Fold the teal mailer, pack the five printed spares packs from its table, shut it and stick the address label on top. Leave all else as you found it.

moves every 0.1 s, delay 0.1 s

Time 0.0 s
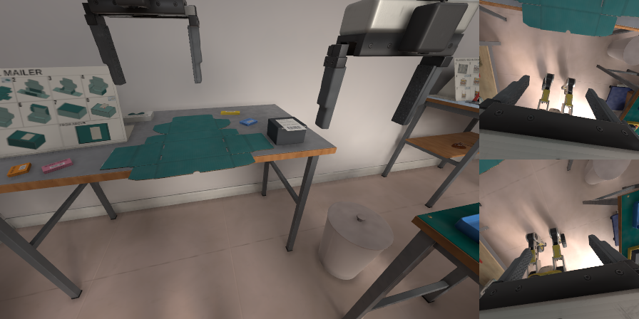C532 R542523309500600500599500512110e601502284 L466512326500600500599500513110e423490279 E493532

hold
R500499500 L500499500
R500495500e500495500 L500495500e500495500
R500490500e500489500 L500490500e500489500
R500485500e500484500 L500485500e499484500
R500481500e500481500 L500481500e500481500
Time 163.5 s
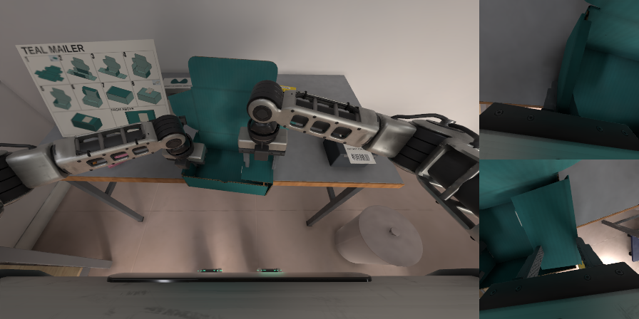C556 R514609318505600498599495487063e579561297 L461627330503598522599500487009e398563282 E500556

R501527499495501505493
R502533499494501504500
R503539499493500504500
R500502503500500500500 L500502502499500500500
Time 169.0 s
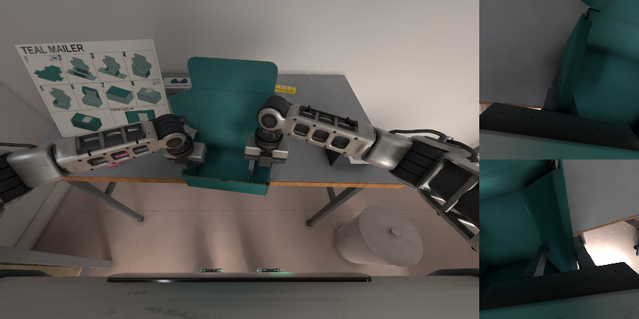C556 R515621317496599485599502488049e582566292 L461627330503598521599500487009e398563281 E500556

R502506500499500500495
R503506500499500500500
R502506500499500500494
R503506500499500500500
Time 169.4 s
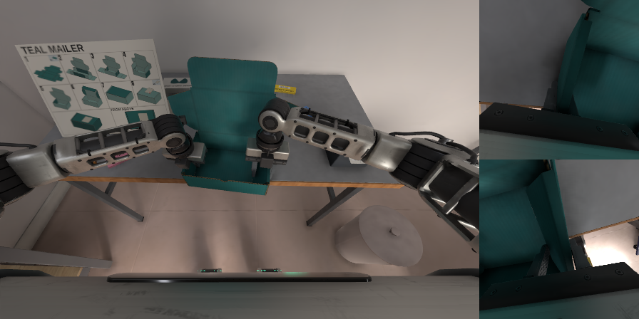C556 R516623317496599484599502488040e582567292 L461627330503598521599500487009e398563281 E500556

R503505500499500500492
R504504501499500500493
R503504501499500500492
R504504500
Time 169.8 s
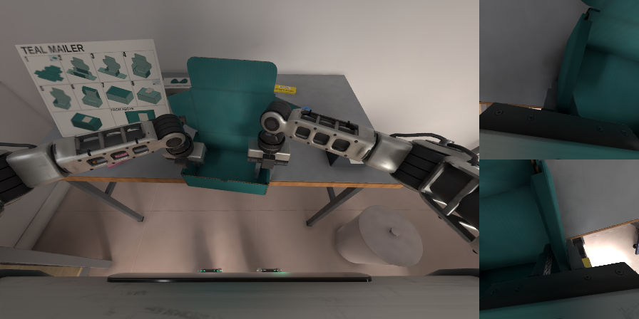C556 R517624317495598482599503488028e583567291 L460627330503598521599500488009e398563282 E500556

R505505500
R506505500
R506506500500500498492
R506506500
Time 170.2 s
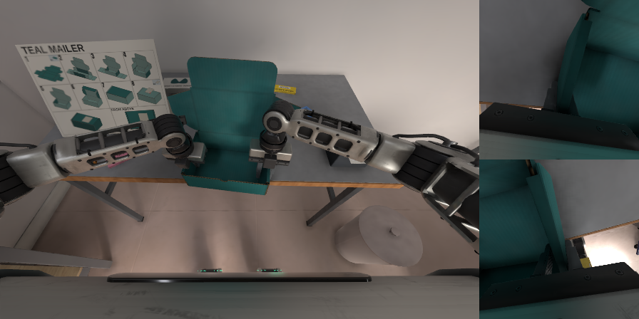C556 R518624317494598482599504489024e584567291 L461627330503598521599500488009e398563282 E500556

hold
R504506500500501498492
hold
hold
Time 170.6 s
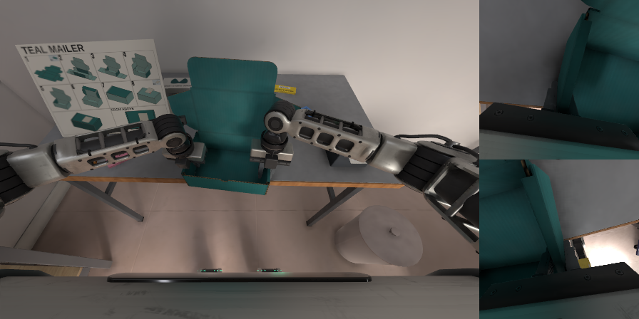C556 R519624317494598483599504489018e584567290 L461627330503598521599500488009e398563282 E500556

R502506500499500498493
hold
R501505500
hold
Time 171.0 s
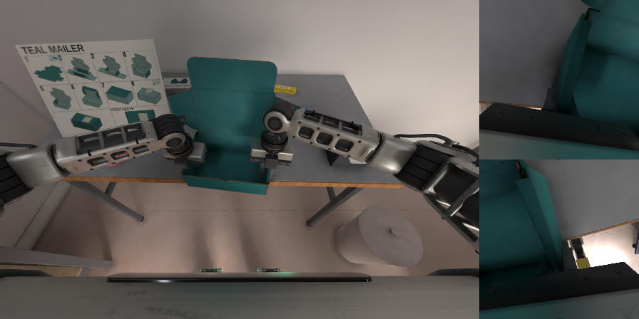C556 R519624317495598482599502488013e584567291 L461627330503598521599500488009e398563282 E500556

hold
R501504500500500499508
R501502500
R501501500501500499500
R502500500
R502499499
R503498500500500498500
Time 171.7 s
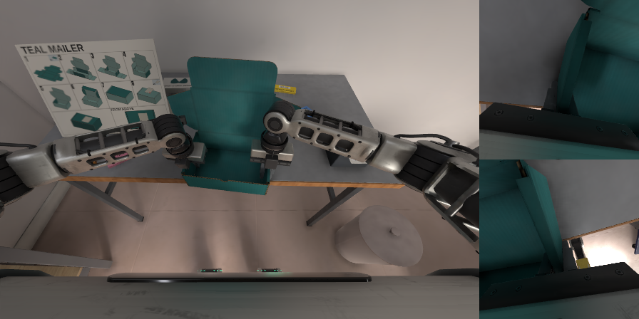C556 R519624316496598483599502488013e584567290 L461627329503598521599500488009e398563281 E500556

hold
R503499501500500498500
R503500500
Re500496502
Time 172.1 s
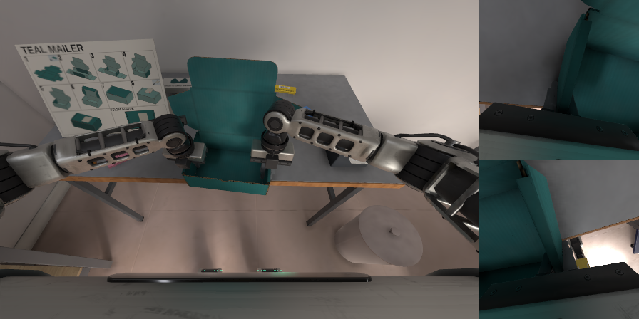C556 R520624316497598482599501488013e584567291 L461627329504598521599499487009e398563281 E500556

hold
hold
hold
R502500500500500499504
R501499500
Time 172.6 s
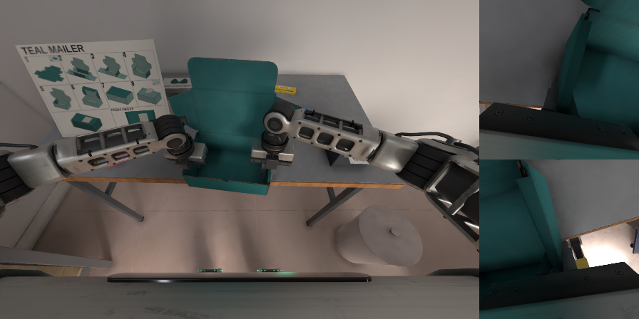C556 R520624316497598482599501488013e584566291 L461628329504598521599499487009e398563281 E500556

hold
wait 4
R500500500
R500501500
R500502500
